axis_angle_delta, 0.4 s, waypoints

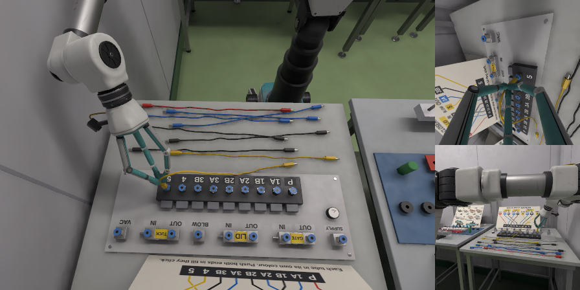R 586 -526 105, 55 24 -80, -74 59 -33, 0, tips 0 -5 200, 2 3 200, -5 5 200. Base. Camera 762 -381 654, -43 0 -90, 3 100 -1

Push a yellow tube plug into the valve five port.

position: 0.0 0.0 -0.5; gripper: 0.0; thumb: 0.0 0.9 -0.3; index: -0.9 -0.8 -0.4; middle: 1.1 -0.8 -0.5
base: 0.0 0.0 0.0
